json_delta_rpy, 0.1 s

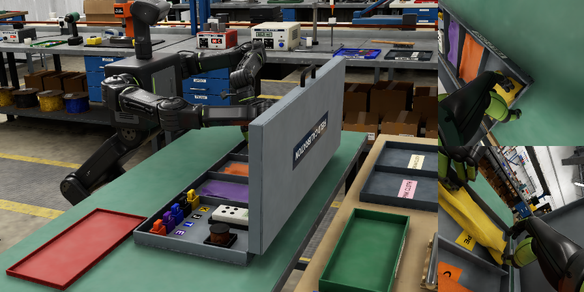R 673 -107 76, 31 32 -90, 1 94 33, 43, tips 15 18 125, 24 76 125, 6 76 125, -10 40 66, -22 40 59. L 487 8 41, 44 44 -78, 0 87 49, 50, tips 15 -14 125, 24 -79 126, 7 -79 126, -10 -40 66, -21 -39 60. Base. Camera 1189 -1685 679, -43 84 -34, 90 44 -5

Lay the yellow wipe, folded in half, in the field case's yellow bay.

{"right": {"position": {"x": -12.3, "y": 3.5, "z": 1.0}, "rotation": {"roll": 1.0, "pitch": 0.7, "yaw": 0.4}, "grip": 0.43, "thumb": {"thumb_x": 0.0, "thumb_y": 3.3, "thumb_z": -0.5}}, "left": {"grip": 0.54}}
